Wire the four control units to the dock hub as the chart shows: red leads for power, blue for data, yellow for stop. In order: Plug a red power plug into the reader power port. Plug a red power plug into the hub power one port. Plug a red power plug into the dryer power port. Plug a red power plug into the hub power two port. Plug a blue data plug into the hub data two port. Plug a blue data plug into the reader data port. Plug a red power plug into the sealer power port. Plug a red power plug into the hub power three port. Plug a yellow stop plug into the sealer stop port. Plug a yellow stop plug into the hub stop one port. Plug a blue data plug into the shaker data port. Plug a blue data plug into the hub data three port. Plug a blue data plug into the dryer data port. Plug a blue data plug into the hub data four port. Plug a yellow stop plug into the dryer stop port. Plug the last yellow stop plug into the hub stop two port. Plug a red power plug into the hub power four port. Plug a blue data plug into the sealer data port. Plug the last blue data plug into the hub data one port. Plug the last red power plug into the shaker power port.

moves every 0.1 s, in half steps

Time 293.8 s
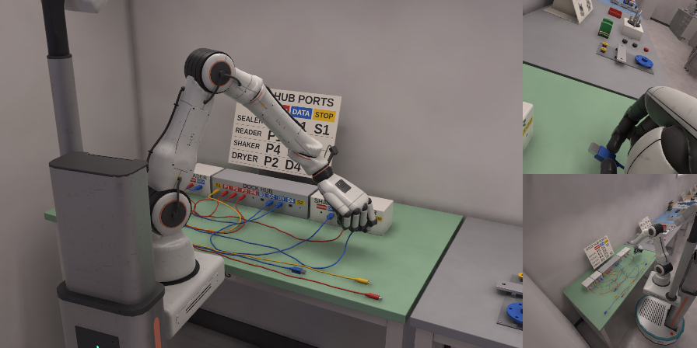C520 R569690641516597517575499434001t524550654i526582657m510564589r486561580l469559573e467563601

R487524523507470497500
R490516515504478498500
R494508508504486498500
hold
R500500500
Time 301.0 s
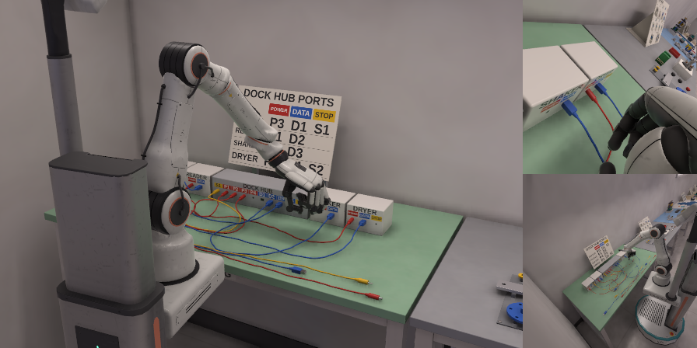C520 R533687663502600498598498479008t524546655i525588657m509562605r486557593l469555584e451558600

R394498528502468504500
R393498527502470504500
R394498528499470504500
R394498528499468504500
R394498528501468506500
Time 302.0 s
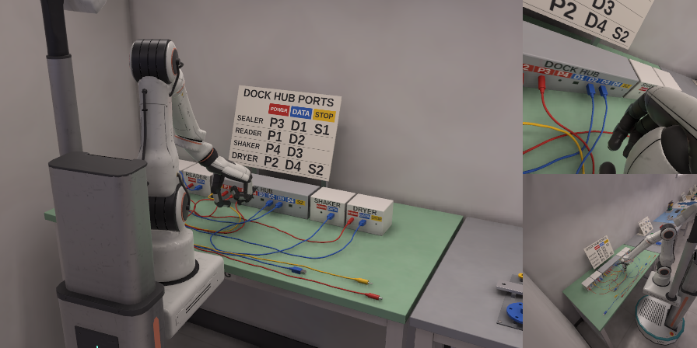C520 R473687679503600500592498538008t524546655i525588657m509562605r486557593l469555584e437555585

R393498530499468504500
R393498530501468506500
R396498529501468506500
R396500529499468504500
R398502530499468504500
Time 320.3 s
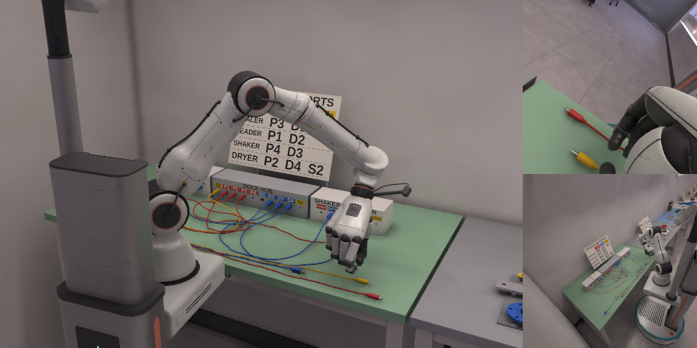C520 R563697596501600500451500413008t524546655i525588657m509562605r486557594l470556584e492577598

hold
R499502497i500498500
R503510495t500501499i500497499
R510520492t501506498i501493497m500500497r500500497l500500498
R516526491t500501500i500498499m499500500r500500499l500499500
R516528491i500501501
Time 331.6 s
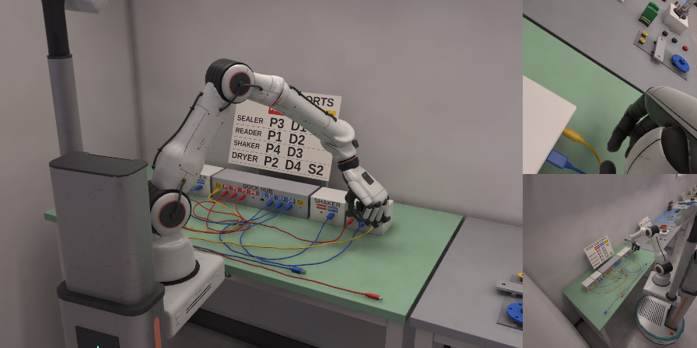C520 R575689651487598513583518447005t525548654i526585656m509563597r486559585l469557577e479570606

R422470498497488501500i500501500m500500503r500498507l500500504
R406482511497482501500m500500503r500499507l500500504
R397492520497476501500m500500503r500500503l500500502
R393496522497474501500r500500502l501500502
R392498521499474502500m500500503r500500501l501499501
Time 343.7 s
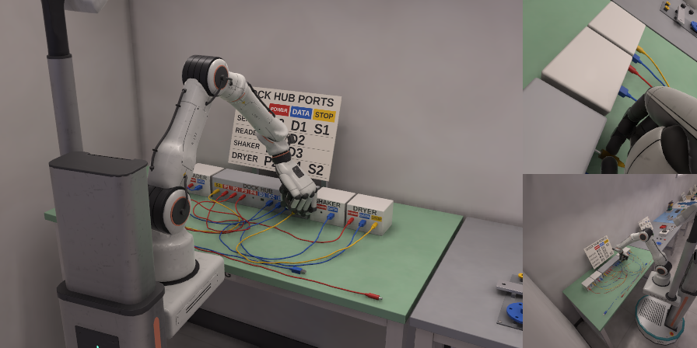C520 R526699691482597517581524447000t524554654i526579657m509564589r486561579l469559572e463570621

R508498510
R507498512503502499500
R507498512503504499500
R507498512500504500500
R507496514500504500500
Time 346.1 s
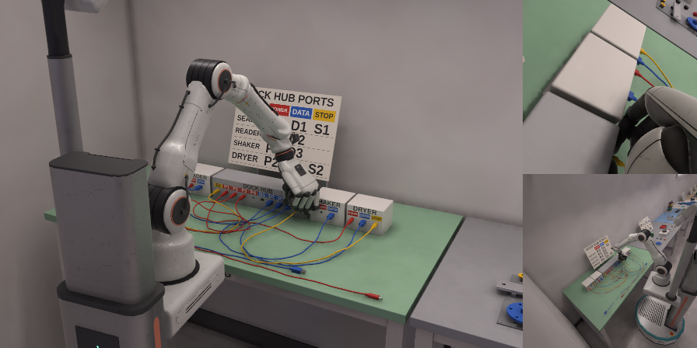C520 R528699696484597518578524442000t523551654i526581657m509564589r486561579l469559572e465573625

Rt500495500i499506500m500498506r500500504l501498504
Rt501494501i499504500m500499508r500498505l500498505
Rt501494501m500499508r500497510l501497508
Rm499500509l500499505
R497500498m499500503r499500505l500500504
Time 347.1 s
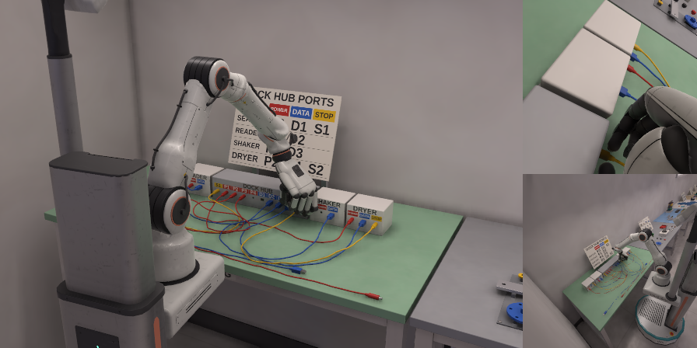C520 R526698692483597518578524442008t525545655i525586657m509562604r486558593l470556583e463570622

R470468463500498500500t500501501l500499501
R459458460500496500500t500503500
R445460463498490499500
R431468470497480498500
R417480480495472497500
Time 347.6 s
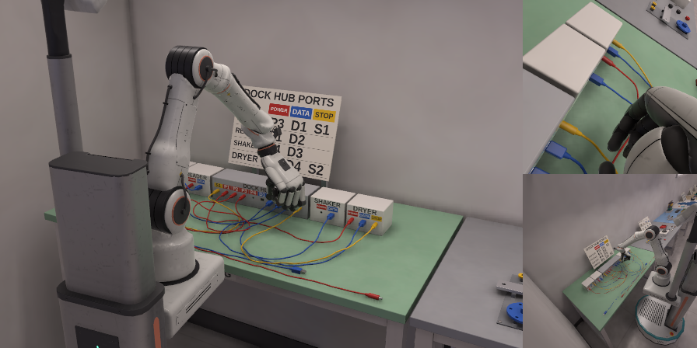C520 R515690683484597518581523447006t525547655i525586657m509561605r486557594l469555584e453561609

R407490488495466497500
R401496493497464498500
R401498493497464498500
R401496493497462498500
R399496492497462498500
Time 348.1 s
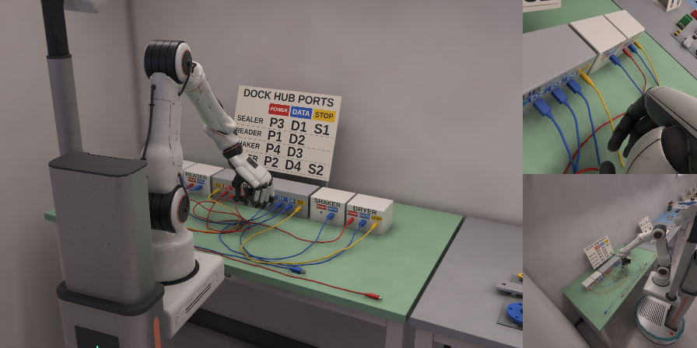C520 R486688680484598508596517478006t525547655i525586657m509561605r486557594l469555584e442557598

R399496492497462498500
R401498493499462497500
R401498493499462497500
R399498492498462499500
R399498492498462499500
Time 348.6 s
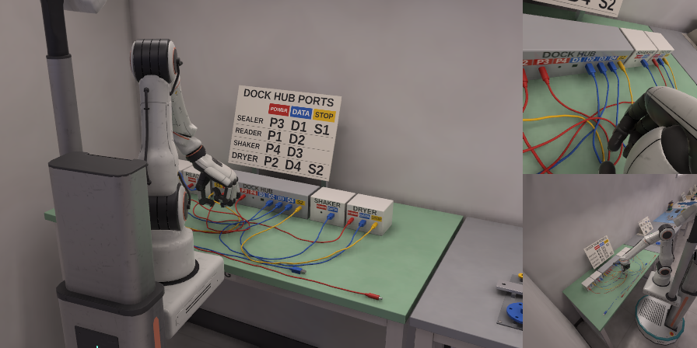C520 R462687678488599502599512510006t525547655i525586657m509561605r486557594l469555584e436555588

R401496493501462498500
R399496492501462498500
R402498492500462500500
R402498492500462500500
R401498493501462498500
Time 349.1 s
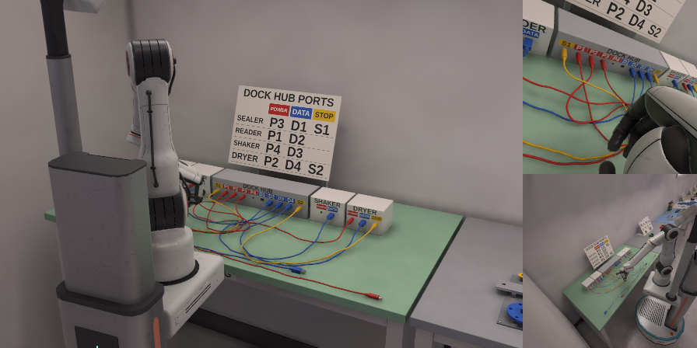C520 R432687676494600498588506547006t525547655i525586657m509561605r486557594l469555584e435554582

R401498493501462498500
R404502493500462500500
R411512493502462501500
R417522495503462499500
R427532494503464499500
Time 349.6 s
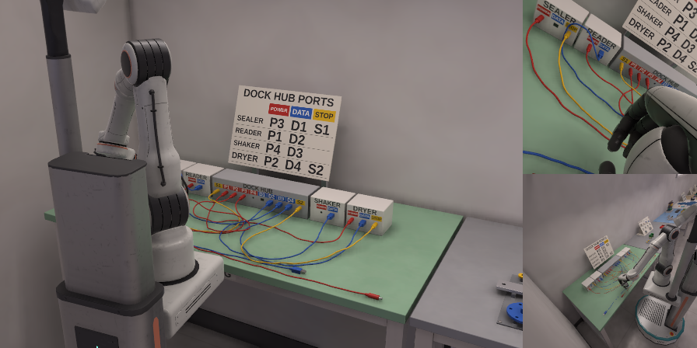C520 R407689674499600499567501575006t525547655i525586657m509561605r486557594l469555584e433555584

R440538496502468501500
R457536495502474501500
R473524497502482501500
R485512497501490503500
R496504499501496503500
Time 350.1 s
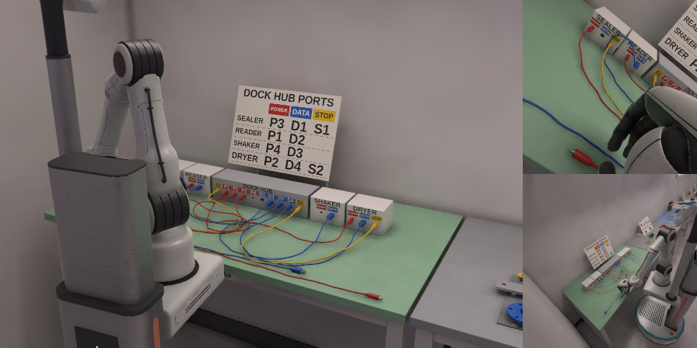C520 R396697673501600500549500587006t525547655i525586657m509561605r486557594l469555584e428555589

R500500500
hold
hold
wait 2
R503498502
hold
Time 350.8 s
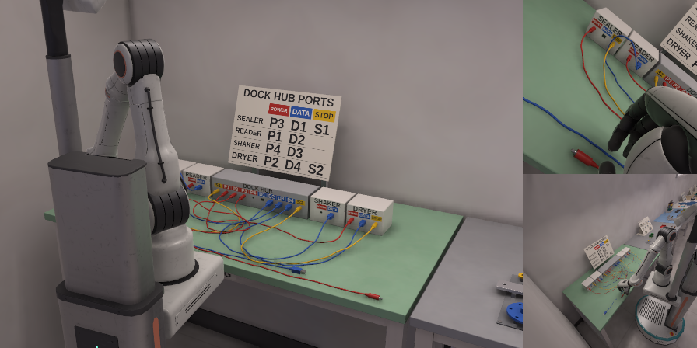C520 R396697673500600500549500587006t525547655i525586657m509561605r486557594l469555584e428555589

hold
R503500499
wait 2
R497504501
R493510503
R488518507
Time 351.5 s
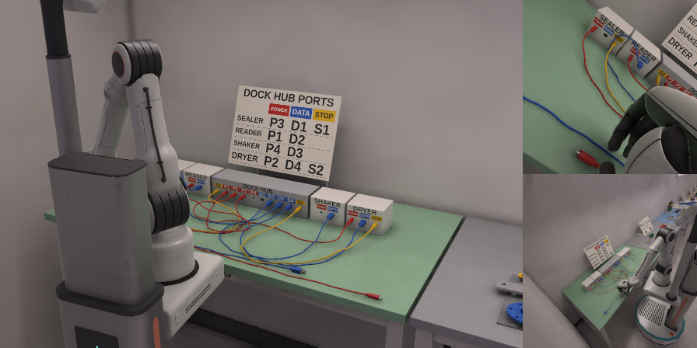C520 R395699674500600500549500587006t525547655i525586657m509561605r486557594l469555584e426556591

R486526507
R486532507
R488530507
R495524504
R500518500
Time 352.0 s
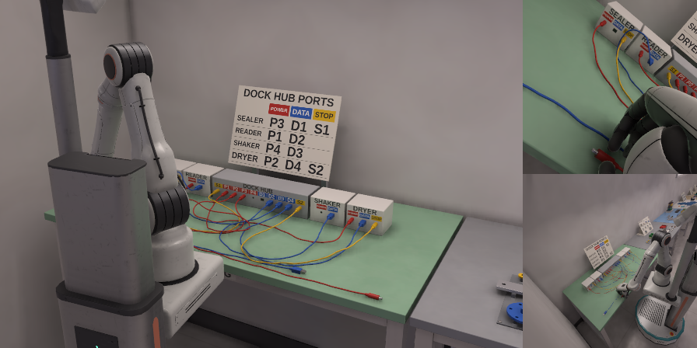C520 R392707676500600500549500587006t525547655i525586657m509561605r486557594l469555584e419558598

R501512498
R501508498
hold
hold
Rt499502500i500498501
Rt500504500i501496501
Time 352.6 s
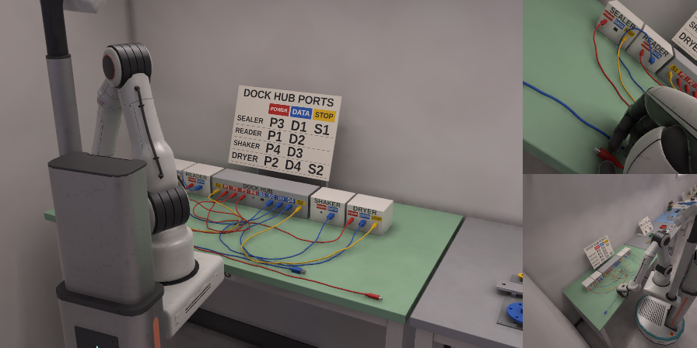C520 R392708676500600501549500587004t524548655i525585656m509561605r486557594l469555584e418559600

Rt500504500
Rt500504499i500495500
Rt500504499i500495500
Rt500502498i500497499r500500499
Rt501512494i502488494m500500497r500500496l501501497
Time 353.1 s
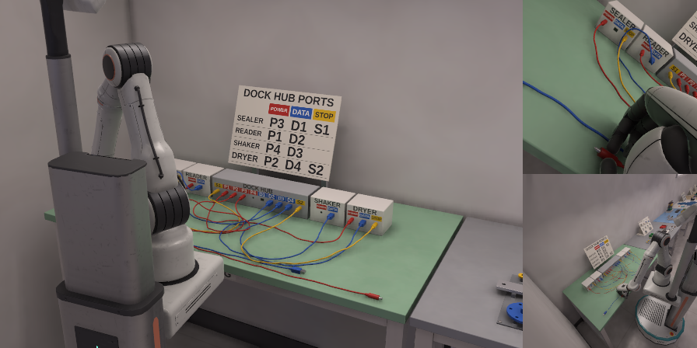C520 R391708676500600501549499587000t524552655i526581656m509562605r486557594l469555584e418559600

Rt503521488i504480488m500499495l501501496
Rt504524488i505478487r500500496
Rm500500495r500500496l501501496
Rm500500495r500500496
Ri505478487m500500496r500501496l501501497
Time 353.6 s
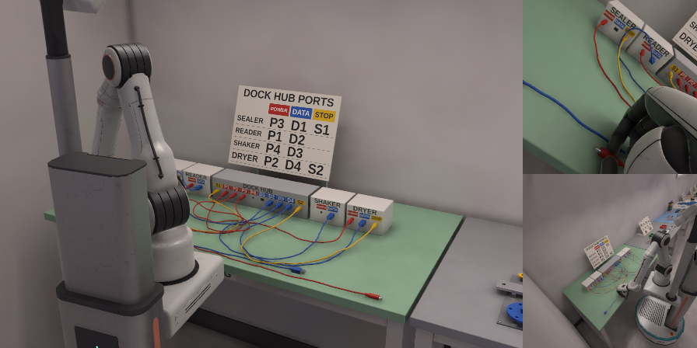C520 R391708676500600500549500587000t524554653i526580656m509561597r486557587l470557578e418559600

Rm500500496r500501496l500501497
Rm500500496r500501496l500501497
R504498498
R504492498t504523488m500501497r499501497l500501497
R506478499500506500500
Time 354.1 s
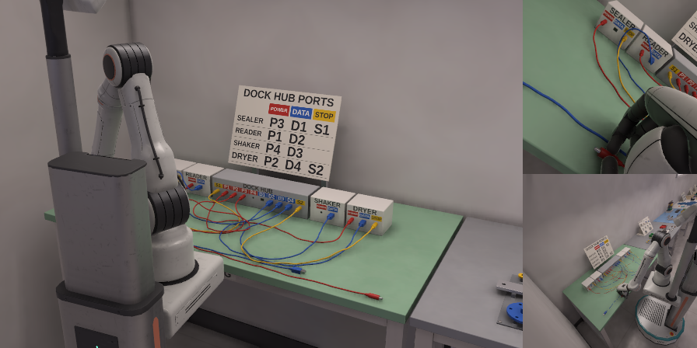C520 R392707676500600500550500587000t524554654i526579656m509562591r486559581l469559573e419559599

R511462502501510503500
R517444504502518504500i505477486m500502498r500502498l500500499
R525432505502526504500
R536430507502532504500
R548436511502534504500
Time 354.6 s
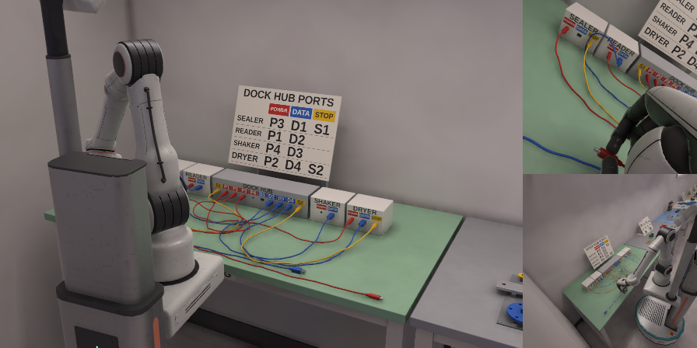C520 R398691678496600503568500574000t524554654i526579656m509564589r486561579l469559572e427556590

R563452514503536502500
R577470518503536502500
R592484521503536502500
R600494524504538501500
R603498523507538500500
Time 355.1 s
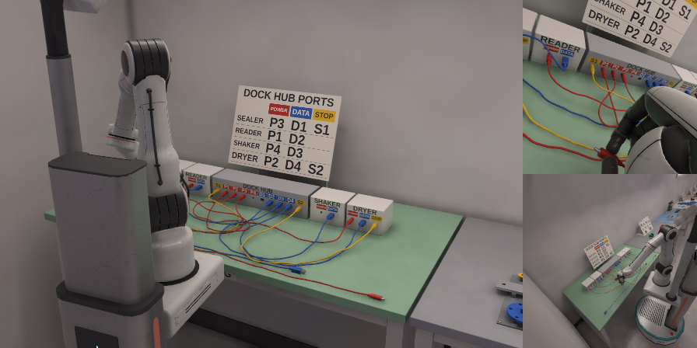C520 R421685683494600508588501547000t524554654i526579656m509564589r486561579l469559572e432555587

R603500523507538500500
R603498523506536499500
R601498525507536497500
R601500522507538497500
R601500522507538497500
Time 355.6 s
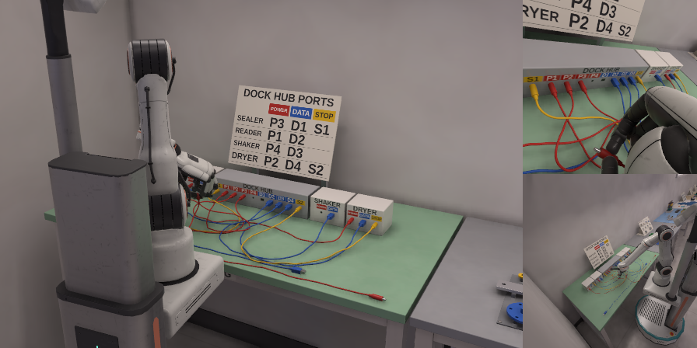C520 R448685690496599514599502515000t524554654i526579656m509564589r486561579l469559572e434556592

R596504521507538497500
R592510521508538496500
R581520519508538496500
R573530517508538496500
R559536513505534496500
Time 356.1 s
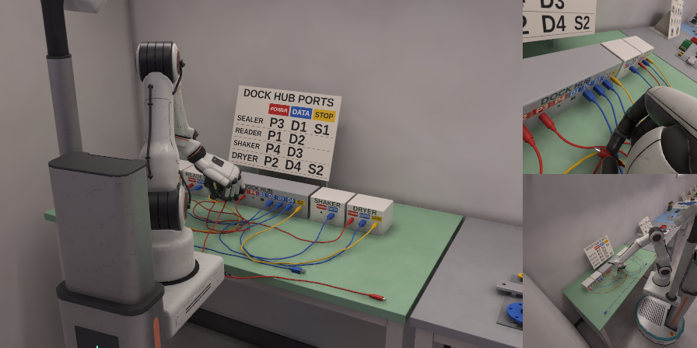C520 R470690696503598520598501481000t524554654i526579656m509564589r486561579l469559572e436559606

R547536510505530496500
R533528505505522496500
R522516503502512497500
R512506501501506498500
hold
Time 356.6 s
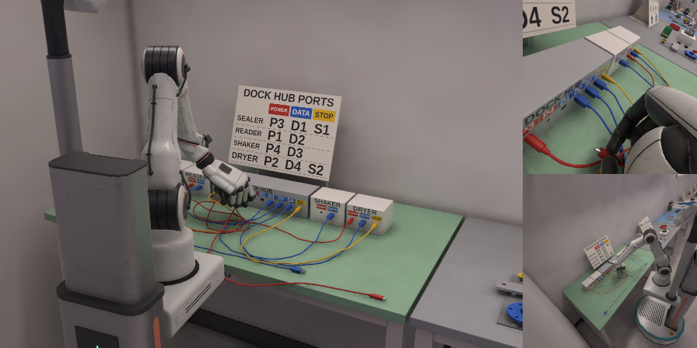C520 R477696697507597521594500467000t524554654i526579656m509564589r486561579l469559572e437563616

hold
hold
hold
R499500497
hold
R499498497
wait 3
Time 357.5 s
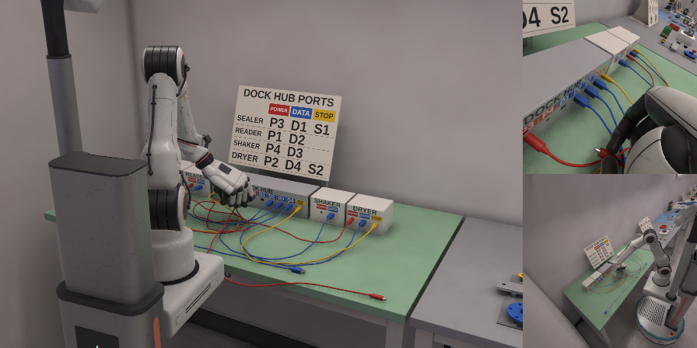C520 R477696697507597522594500467000t524554654i526579656m509564589r486561579l469559572e437563616

R504500505498504503500
R508502513494508508500
R517508526493514514500
R524510536491518520500
R527510542489520524500
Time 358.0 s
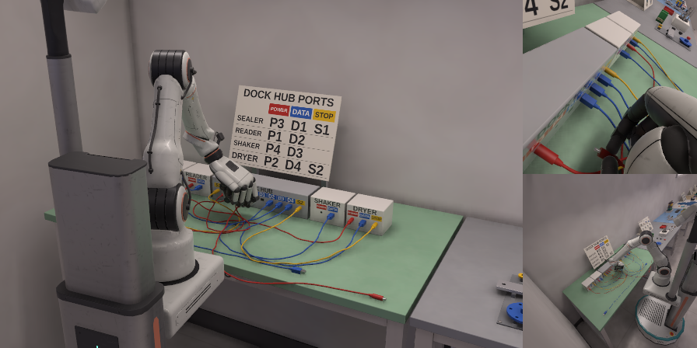C520 R480698704498599515589509456000t524554654i526579656m509564589r486561579l469559572e440566623

R527510542490518525500
R523508537494514520500
R520504531497508512500
R516500523498504506500
R512498518
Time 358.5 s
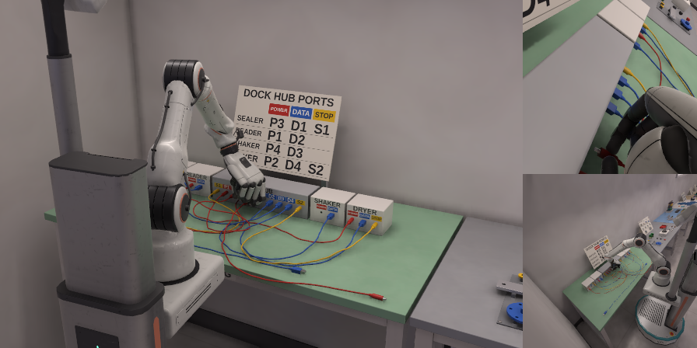C520 R484699712486599510583517447000t524554654i526579656m509564589r486561579l469559572e447574633

R512498515
R508498513
R508498513503500499500
R508498513
R508498513501504498500
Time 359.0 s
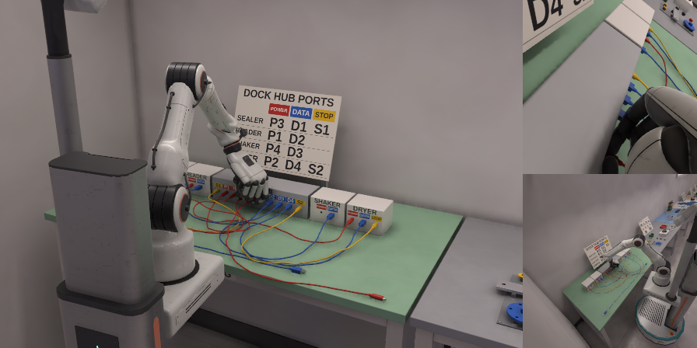C520 R487699716486598511583518446000t523554654i526579656m509564589r486561579l469559572e448576636

R507498512501506498500
R507498514500506500500
R508498517502506501500
R508498517
hold
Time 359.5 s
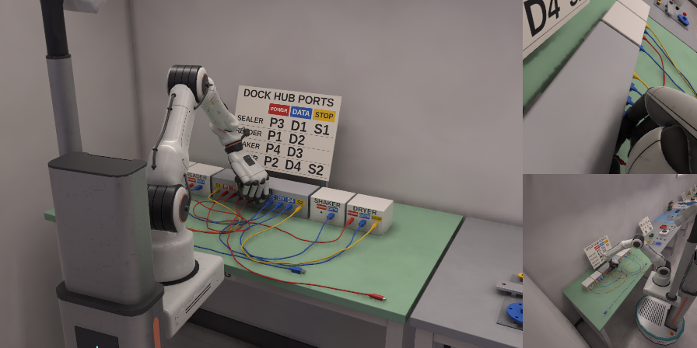C520 R488699718487598512580518442000t521555653i526580657m509564589r486561579l469559572e449579638

R505496513501500498500
hold
hold
R504498505
R502498501
R499498497
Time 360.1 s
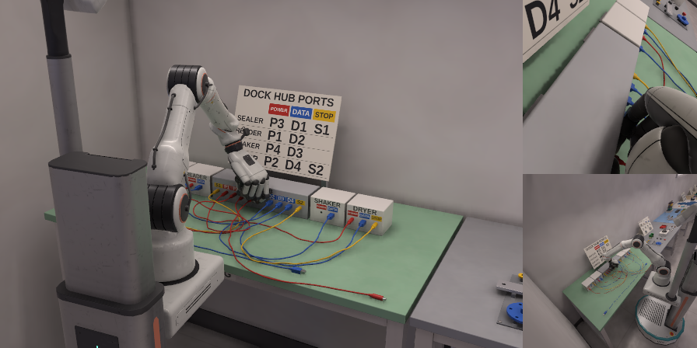C520 R488699718487598512579517442000t522555654i526580657m509564589r486561579l469559572e449579638

R499498494
R499498494
hold
R501498496499500502500
hold
hold
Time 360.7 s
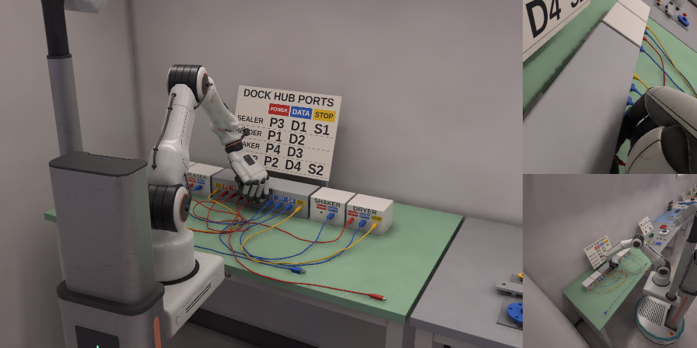C520 R488699718487598512580518442000t523554654i526580657m509564589r486561579l469559572e449578638

Rt504518491i504482490
Rt501506497i501494497
Rt500499500i500501500
Rt500499500
R498500496t500499500i500502500
Rt500498500i500502500
